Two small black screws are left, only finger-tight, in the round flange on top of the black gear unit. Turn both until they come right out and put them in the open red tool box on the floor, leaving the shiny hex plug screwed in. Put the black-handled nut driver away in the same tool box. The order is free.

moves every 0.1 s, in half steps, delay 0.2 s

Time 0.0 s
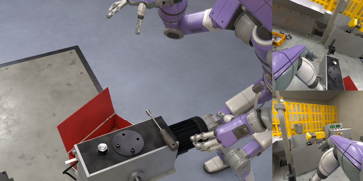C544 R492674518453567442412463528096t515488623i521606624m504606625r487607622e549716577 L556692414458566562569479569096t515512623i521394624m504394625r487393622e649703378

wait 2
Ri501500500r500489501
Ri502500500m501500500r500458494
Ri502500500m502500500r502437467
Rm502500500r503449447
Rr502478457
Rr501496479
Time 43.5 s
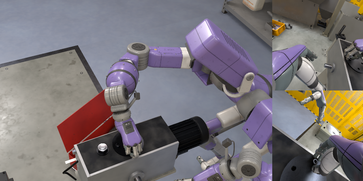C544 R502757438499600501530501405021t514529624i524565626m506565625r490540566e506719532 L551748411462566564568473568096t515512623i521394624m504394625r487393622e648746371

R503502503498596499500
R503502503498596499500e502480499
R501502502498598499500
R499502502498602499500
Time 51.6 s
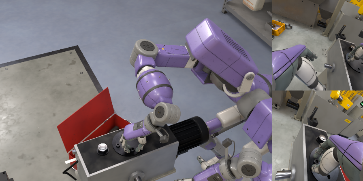C544 R504757438500600499404501529018t516530624i524564625m506563624r490541560e513704505 L551748411462567564568473568096t515512623i521394624m504394625r487393622e648746371

R502502499502608499500e543484425
R501502498500606500500e546482430
R500500500500588500500e540482449
R500500500500548500500i501502501
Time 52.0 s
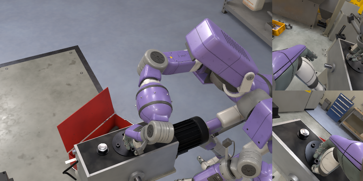C544 R504758438501600499444501583018t516530624i524564625m506563624r490541561e519702493 L551748411462567564568473568096t515512623i521394624m504394625r487393622e648746371

R500500500500516500500
Rr500500501
hold
Rt499503500i499495500m501497501r500499505
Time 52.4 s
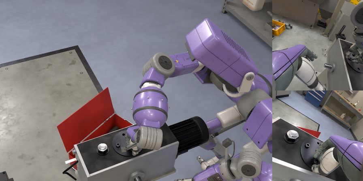C544 R504757438500600499472501596018t516530624i525565625m506563624r490541562e524700486 L551748411462566564568473568096t515512623i521394624m504394625r487393622e648746371

R500502500500496500500
R500502500500490500500t499503501i499494500m500496501
R500502500500478500500t500503501i500495500m500497500
R501502498500456500500t500501499i500498499e484500527
R501502498500426500500t501512495i499493497m500494497r500500498
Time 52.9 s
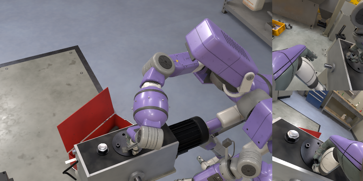C544 R504757438500600500467500595012t515533625i524560626m506559626r490540566e524700487 L551748411462566564568473568096t515512623i521394624m504394625r487393622e648746371

R500502500501406498500t502520492i498490496m499491495r500500497e477474558
R499500502501394498500i498490496
R499500502501392498500t502520492i498489496m499490495r500500497e466492582
R500500500498394499500m500491496r500500497e460516588
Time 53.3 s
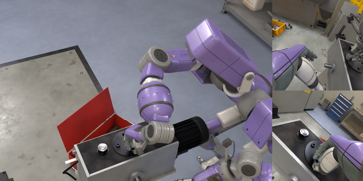C544 R504758438500600500423500564007t516536623i524559625m506557624r490540564e519696498 L551748411462566564568473568096t515512623i521394624m504394625r487393622e648746371

R500500500498396499500i498489496e458538592
R500500500500394500500t501519493r500500497e461554597
R498500499500396500500
R498500499501396498500t501517494i497490497m500493497r500501497
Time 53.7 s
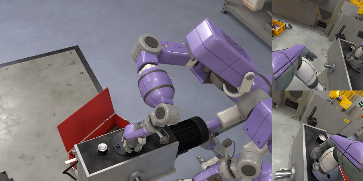C544 R504758439500600500400500491006t515537623i524558625m506556624r490540561e510702517 L551748411462566564568473568096t515512623i521394624m504394625r487393622e648746371

R500500500501394498500t502516494i498491497e490528585
R500500500501394498500t502515494i498492497m500494497r500501498
R500502500498396499500t502513495r500501498
R498500499498398499500t502512496m500495498
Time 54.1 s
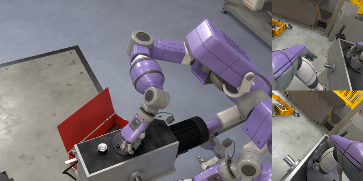C544 R504757439500600501433501425006t514536623i524558625m506557624r490541557e508709533 L551748411462566564568473568096t515512623i521394624m504394625r487393622e648746371

R498500499500400500500t502513496r500501499e494536505
R499500498500402500500t502515495m500494498
R499500498500400500500
R499500498500396500500e497528439
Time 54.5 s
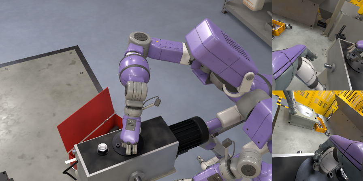C544 R503757439500600501499501400007t515535624i524558625m506556624r490543556e507717535 L551748411462566564568473568096t515512623i521394624m504394625r487393622e648746371

R501500498500400500500
R501500498500434500500t501514495m500496498
R500500500500472500500
Rt500513495
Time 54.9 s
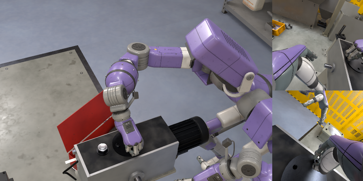C544 R503757439500600500563500423006t515535624i524558625m506556624r490543556e507722523 L551748411462566564568473568096t515512623i521394624m504394625r487393622e648746371

L500500500
Rt500510497i499494498m500497499
R500500500502502501500t500503499i500498499m500499499
R500500500502506501500t500499500i500501500m500501500
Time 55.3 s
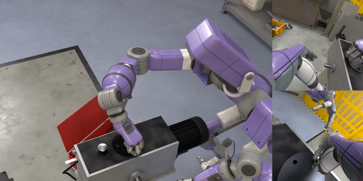C544 R503757439500600500568500426007t515535623i524558625m506556624r490543556e507722522 L551748411462566564568473568096t515512623i521394624m504394625r487393622e648746371

R500500500499518502500t500499500i500502500m500501500
R500502500499536502500t500499500i500502500m500502500
R501502502500566500500t500498500i500502500m500503500e498482556
R501502502500590500500t500497500i500503500m500504500
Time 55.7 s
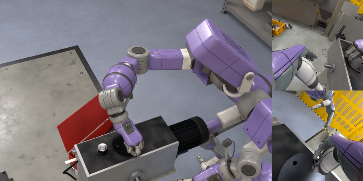C544 R503757438499600500561501420010t515533624i524560625m505557625r490543556e506722526 L551748411462566564568473568096t515512623i521394624m504394625r487393622e648746371

R501500502498598499500
R502500501498598499500t500499500i500503500m500501500
R502500501499596498500i499503500
R502500501498596499500t500501500e502480492
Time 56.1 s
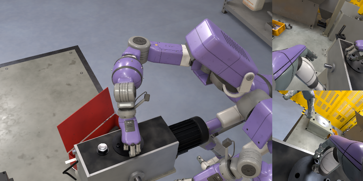C544 R503757439499600501511501401016t515531624i524562625m505561625r490543556e507717535 L551748411462566564568473568096t515512623i521394624m504394625r487393622e648746371

R502500499500602500500i500501500
R502500499500604500500i500499500m500502500r500499502
R501500498500606500500t501500500e506470429
R501500498500606500500
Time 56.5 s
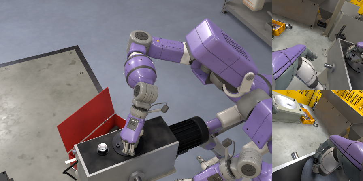C544 R504758439501600501437501423016t515531624i524565625m505561624r490543556e507710531 L551748411462566564568473568096t515512623i521394624m504394625r487393622e648746371

R501500498502606501500t500499500r500499502e516478405
R501502498502606501500r500499504e522478402
R502502499502606501500m501501501r500499506e526484403
R502500499502608501500t500499501i500501501
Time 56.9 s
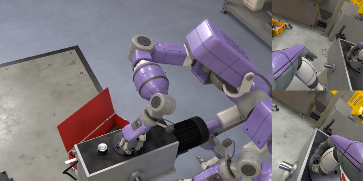C544 R504758439501600499401501487017t515531624i524563625m505563624r490541558e510705513 L551748411462567564568473568096t515512623i521394624m504394625r487393622e648746371

R502502499502606499500e534496414
R502502499502606499500e540486420
R502502499502608499500e545482426
R500502500501606498500e547478432
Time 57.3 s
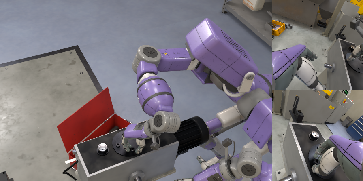C544 R504757438500600499414501551019t515530624i524564625m506564625r490540564e515704500 L551748411462567564568473568096t515512623i521394624m504394625r487393622e648746371

R501502498500580500500e537486451
R501502498500538500500m499501500
hold
hold
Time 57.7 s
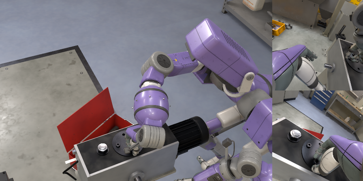C544 R504757438500600499471500596019t515530625i524564626m506564625r490541564e524700486 L551748411462567564568473568096t515512623i521394624m504394625r487393622e648746371

Rt500502500i501500500m501500500r500500502
R502502501500496500500t500506500i500495500m501495500
R502502501500492500500t500506500
R500502500500480500500i500495500m500495500
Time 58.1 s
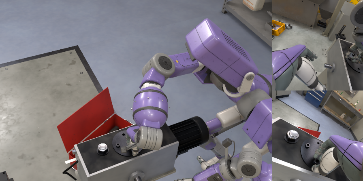C544 R504757438500600500472500596019t515530625i524563625m506565625r490540564e524701486 L551748411462566564568473568096t515512623i521394624m504394625r487393622e648746371

R500502500501464498500t500505498i499498499m500499499e489496517
R500502500501436498500t501509496i499496498m500498498r500500498
R500502500498410499500t500510496r500500497
R501502502500394500500t500511497i499493498m500495499
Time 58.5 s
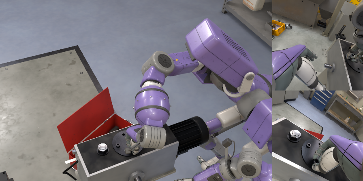C544 R504757438500600500455500589010t516535625i524560626m506560625r490541566e522699490 L551748411462566564568473568096t515512623i521394624m504394625r487393622e648746371

R501502502501394498500t500512497r500500497
R499502502501394498500t500513496i499492498e463508585
R500502500500394500500t499514496m499495498r500501498e458530592
R500502500500396500500t499515495i499491497m499494497r500501498e457554596
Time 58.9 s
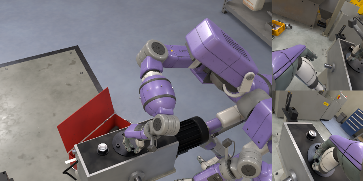C544 R504757439500600500410500544008t516536624i524560625m507559625r490541562e518695501 L551748411462566564568473568096t515512623i521394624m504394625r487393622e648746371

R500502500500394500500t500516494r500501498
R498502501499394498500t500516494i498491497m500493497r500501497
R498502501499394498500t500515495i498493498
R498502499501392498500t500513496m500494498r500501498
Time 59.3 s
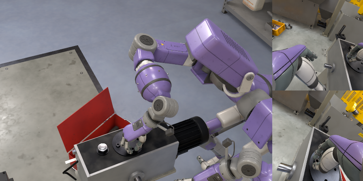C544 R504757439500600501408500461006t515537624i525558625m505559625r490542559e509705524 L551748411462566564568473568096t515512623i521394624m504394625r487393622e648746371

R498502499500394500500r500501498e497528553
R498502499498398499500t500512496i499494498m501496498
R498502499499404498500t500510497i499496499
R497502497501404498500t500509497m501497499
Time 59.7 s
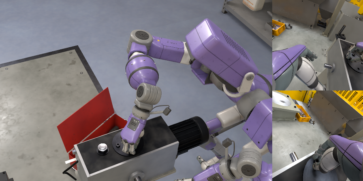C544 R504757439500600501461501408007t515536624i524558625m505558625r490543556e508712537 L551748411462566564568473568096t515512623i521394624m504394625r487393622e648746371

R499502498500398500500t500508497m500497499
R499502498500396500500
R499502498501396498500i499497499e498524420
R501500498501424498500t499510497
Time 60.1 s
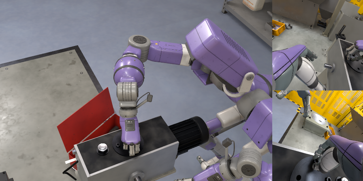C544 R503757439499600500530501405008t515535624i524558625m506559625r490543556e506720531 L551748411462566564568473568096t515512623i521394624m504394625r487393622e648746371

R501500498500464500500t499511497i499495498m500497499
Rt499512497
hold
Rt499511497
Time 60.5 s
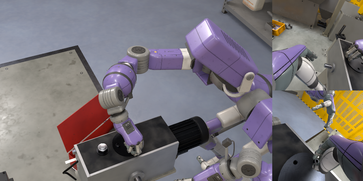C544 R503757439499600499568500426008t515535624i524558625m506558625r490543556e507722523 L551748411462567564568473568096t515512623i521394624m504394625r487393622e648746371

R501502498502502499500t499505498i499498499m500499499
R501502498502504499500t500499500i500501500m500501500
R501502498502514501500t500499500
R500502500502530501500t500499500i500502500m500502500
R501502502502556501500t500498500i500502500m500503500
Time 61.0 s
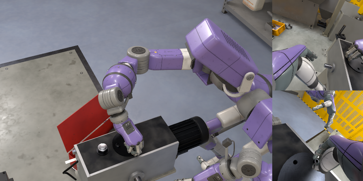C544 R503757439500600500566500425010t515534625i524559625m506559625r490543556e506721523 L551748411462566564568473568096t515512623i521394624m504394625r487393622e648746371

R501502502500584500500t500496500i500504500m500504500e498474562
R501502502498598499500t501495500i500504500
R504502501498598499500
R504502501499598498500
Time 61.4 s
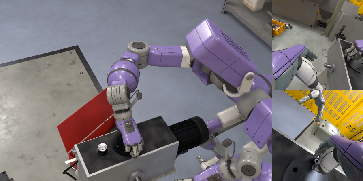C544 R503757439499600501525501403016t515531625i524562625m506562625r490543556e507717534 L551748411462566564568473568096t515512623i521394624m504394625r487393622e648746371

R504502501498598499500t502498500e503478497
R502502501500598500500
R502502499500604500500i500499500
R501502498500606500500e505468435
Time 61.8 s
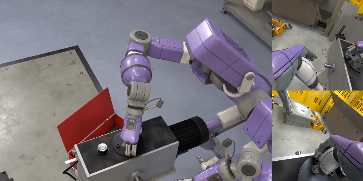C544 R504757439500600501458501409021t515528624i524565625m506563625r490543556e507712535 L551748411462566564568473568096t515512623i521394624m504394625r487393622e648746371

R501502498501608502500t501500500
R500502500501608502500t501501500
R500502500502606501500e519484399
R501502498502608501500e527478400
